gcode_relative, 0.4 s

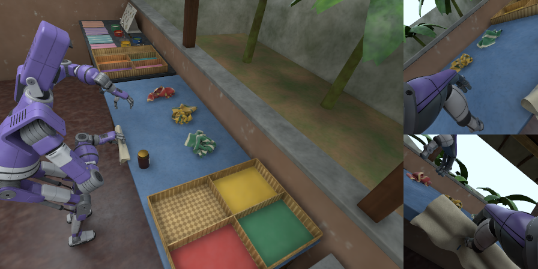R 402 3 18, 62 0 -79, 79 -1 62, 14, tips 17 37 122, 20 66 125, 4 65 124, -13 62 122. L 484 213 123, 0 0 -100, -96 27 0, 77, tips 15 -1 124, 20 -93 125, 4 -93 125, -13 -93 122. Base. Camera 285 -1080 1025, 41 63 -66, 88 -46 11

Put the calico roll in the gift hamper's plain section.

T1 G91 G1 X2.1 Y0.2 Z6.2 A0.0 B0.0 C0.0 S0.3
T1 M100 (middle) -0.1 -1.1 0.3
